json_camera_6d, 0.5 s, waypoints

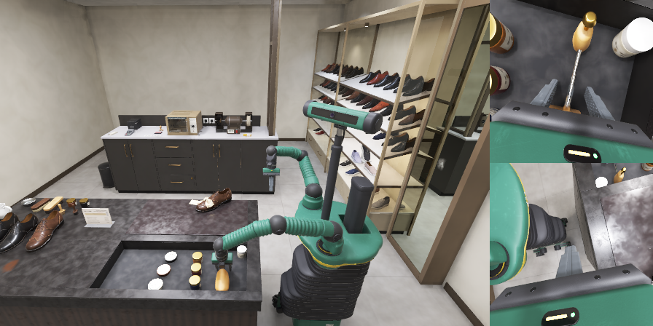R 179 179 1648, 0 100 9, -100 -1 2, 0. L -120 610 1397, 2 74 67, 100 0 -3, 60. Base. Camera 2045, 0 -91 -43
{"right": {"position": [0.179, 0.179, 1.648], "rotation": [-0.020, 0.088, -0.996, -1.000, -0.005, 0.019], "gripper": 0.000}, "left": {"position": [-0.120, 0.610, 1.397], "rotation": [0.019, -0.674, 0.739, 1.000, 0.000, -0.025], "gripper": 0.060}, "base": [0.000, 0.000, 0.000]}

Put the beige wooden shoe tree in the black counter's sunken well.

{"right": {"position": [0.179, 0.179, 1.648], "rotation": [-0.020, 0.088, -0.996, -1.000, -0.005, 0.019], "gripper": 0.000}, "left": {"position": [-0.119, 0.518, 1.353], "rotation": [0.019, -0.675, 0.738, 1.000, 0.001, -0.025], "gripper": 0.060}, "base": [0.000, 0.000, 0.000]}
